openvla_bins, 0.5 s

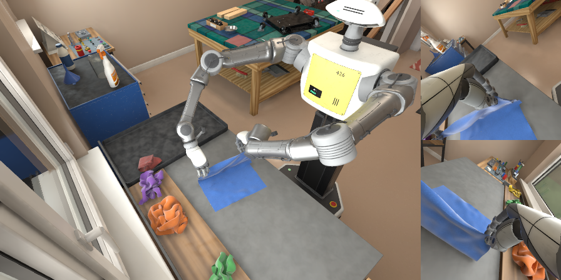R -33 155 1173, 7 70 71, 48 60 -64, 0, tips 18 44 133, 25 59 135, 6 58 134, -11 54 131. L 177 45 1221, 6 69 73, 48 62 -62, 0, tips 17 -41 135, 24 -54 136, 6 -53 136, -11 -52 131. Base. Camera 1061, -7 -69 -72

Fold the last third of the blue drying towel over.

139 148 122 132 126 129 1 128 128 128 128 128 128 128 128 128 128 128 128 140 150 121 133 127 129 0 128 128 128 128 128 128 128 128 128 128 128 128 128 128 128
